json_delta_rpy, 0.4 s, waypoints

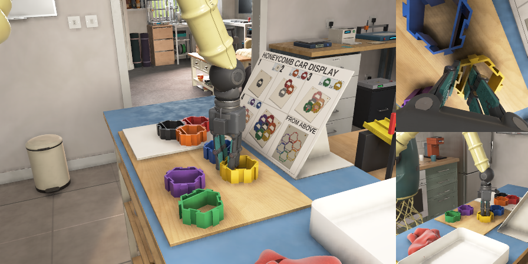R 693 -228 43, -1 0 -100, 16 -99 0, 20. Base. Camera 17 -687 451, 72 59 -37, 62 -78 -4

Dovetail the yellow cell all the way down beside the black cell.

{"arm": {"position": {"x": -0.2, "y": 30.8, "z": 61.7}, "rotation": {"roll": 0.1, "pitch": -0.2, "yaw": 5.4}, "grip": 0.00}}
